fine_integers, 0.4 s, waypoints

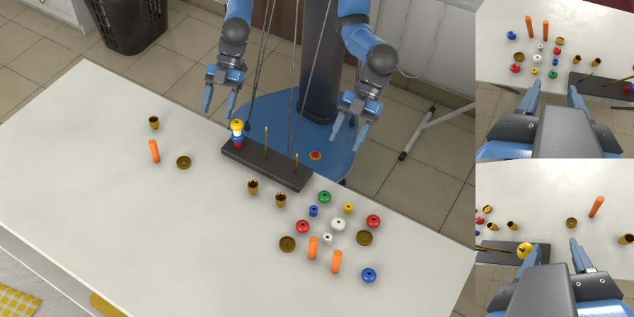R 572 118 127, 67 24 -70, 34 -94 0, 58. L 453 459 149, 70 9 -70, 13 -99 0, 54. Camera 1276 889 1217, -44 -44 -78, -67 74 -4
57152,11842,12701,-27427,-4789,-11436,5753,45314,45925,14911,-28499,-1836,-11855,5432

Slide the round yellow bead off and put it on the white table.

52777,15975,13701,-26935,-5885,-11131,5753,45333,45990,14969,-28532,-1828,-11834,5432
